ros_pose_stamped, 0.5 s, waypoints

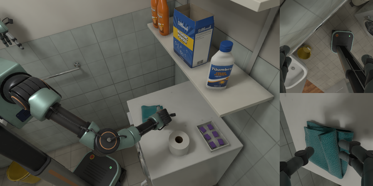R 459 -533 73, 48 35 -81, -65 -47 -59, 44, tips 0 -31 145, 12 30 147, -12 30 146. L 314 325 548, 0 0 -100, 0 -100 0, 126, tips 0 75 145, 12 -74 147, -12 -74 147. Camera -61 -830 954, 54 42 -73, 47 -87 -16
right_pose: {position: {x: 0.4591, y: -0.5332, z: 0.0735}, orientation: {x: -0.847, y: 0.431, z: -0.140, w: 0.278}}
right_gripper: {position: 0.0444}
right_thumb: {thumb_x: 0.0000, thumb_y: -0.0313, thumb_z: 0.1452}
right_index: {index_x: 0.0115, index_y: 0.0299, index_z: 0.1466}
right_middle: {middle_x: -0.0115, middle_y: 0.0304, middle_z: 0.1463}
left_pose: {position: {x: 0.3136, y: 0.3251, z: 0.5476}, orientation: {x: -1.000, y: 0.000, z: 0.001, w: 0.001}}
left_gripper: {position: 0.1261}
left_thumb: {thumb_x: 0.0000, thumb_y: 0.0751, thumb_z: 0.1454}
left_index: {index_x: 0.0115, index_y: -0.0741, index_z: 0.1465}
left_middle: {middle_x: -0.0115, middle_y: -0.0741, middle_z: 0.1465}

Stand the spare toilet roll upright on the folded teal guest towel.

right_pose: {position: {x: 0.4760, y: -0.5226, z: 0.0485}, orientation: {x: -0.872, y: 0.425, z: -0.106, w: 0.218}}
right_gripper: {position: 0.0449}
right_thumb: {thumb_x: 0.0000, thumb_y: -0.0316, thumb_z: 0.1452}
right_index: {index_x: 0.0115, index_y: 0.0302, index_z: 0.1467}
right_middle: {middle_x: -0.0115, middle_y: 0.0310, middle_z: 0.1465}
left_pose: {position: {x: 0.3142, y: 0.3256, z: 0.5474}, orientation: {x: -1.000, y: 0.000, z: 0.000, w: 0.000}}
